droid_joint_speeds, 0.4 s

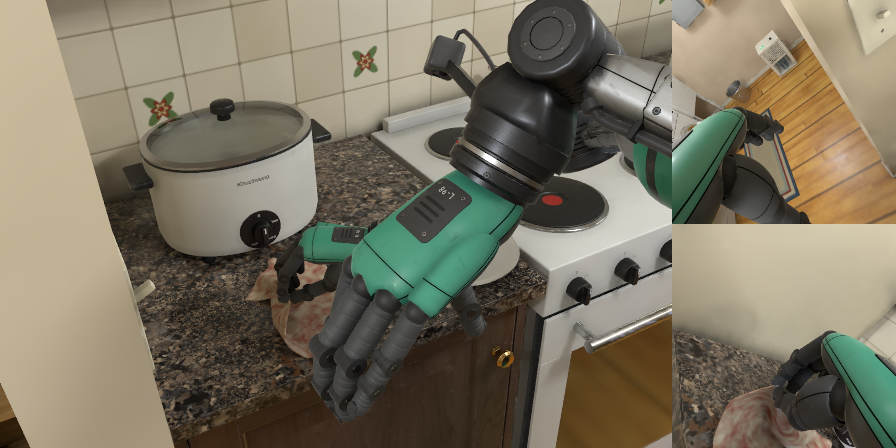R joints -35 57 24 131 -5 -61 73, 435 -465 92, 43 -30 -85, 71 -47 53, 0, tips 17 48 120, 21 61 126, 4 55 124, -12 52 122, -28 54 109. L joints 118 9 -86 83 -102 91 -106, 490 -86 332, 0 0 -100, -100 0 0, 96, tips 15 12 123, 21 -106 124, 4 -106 125, -13 -107 122, -28 -104 102. Torso joints 321. Camera 669 220 669, -34 -77 -54, -90 44 -6

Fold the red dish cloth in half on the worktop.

[-0.28, -0.38, -0.02, 0.14, -0.62, 0.18, 0.17, 1.00, 0.000, 0.000, 0.000, 0.000, 0.000, 0.000, 0.000, 0.000, 0.000, 0.000, 0.000, 0.000, 0.000, 0.000, 0.000, 0.00, 0.00, 0.00, -0.01, 0.00, 0.00, 0.00, 0.00, 0.000, 0.000, 0.000, 0.000, 0.000, 0.000, 0.000, 0.000, 0.000, 0.000, 0.000, 0.000, 0.000, 0.000, 0.000, 0.001]
